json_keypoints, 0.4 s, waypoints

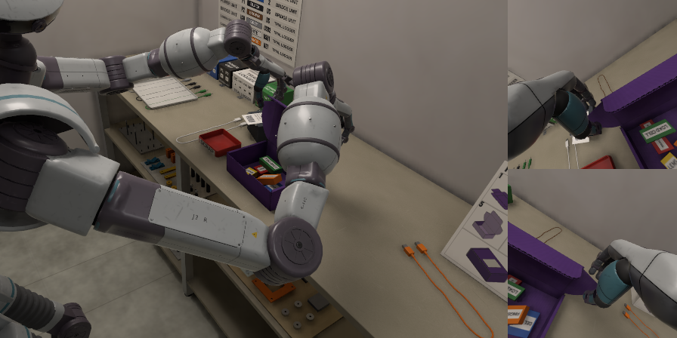R 838 -152 1063, 1 0 -100, 100 -1 1, 40, tips 22 28 153, 30 90 154, 6 87 155. L 848 148 1061, 1 0 -100, -100 3 -1, 41, tips 22 -27 153, 30 -88 155, 6 -88 154. Base. Camera 11 -875 1697, 50 65 -57, 81 -58 6
{"right": {"points": [837.0, -152.0, 1183.0, 807.8, -151.5, 1062.7, 868.1, -152.1, 1063.2], "thumb": [21.8, 27.6, 153.2], "index": [30.1, 89.5, 154.3], "middle": [5.7, 87.0, 154.8]}, "left": {"points": [847.1, 148.3, 1181.0, 817.7, 149.0, 1060.8, 878.4, 147.3, 1061.3], "thumb": [21.8, -26.9, 153.3], "index": [29.5, -88.0, 154.7], "middle": [5.7, -88.1, 154.3]}, "base": [0.0, 0.0, 0.000]}

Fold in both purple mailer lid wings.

{"right": {"points": [837.2, -151.3, 1159.2, 814.4, -150.8, 1039.1, 861.5, -151.4, 1039.4], "thumb": [20.9, 33.8, 153.2], "index": [30.1, 82.9, 154.3], "middle": [5.8, 77.0, 154.8]}, "left": {"points": [847.3, 149.5, 1158.9, 824.7, 149.6, 1038.7, 872.2, 148.1, 1039.2], "thumb": [20.9, -33.2, 153.3], "index": [29.5, -79.8, 154.7], "middle": [5.7, -79.8, 154.3]}, "base": [0.0, 0.2, 0.000]}
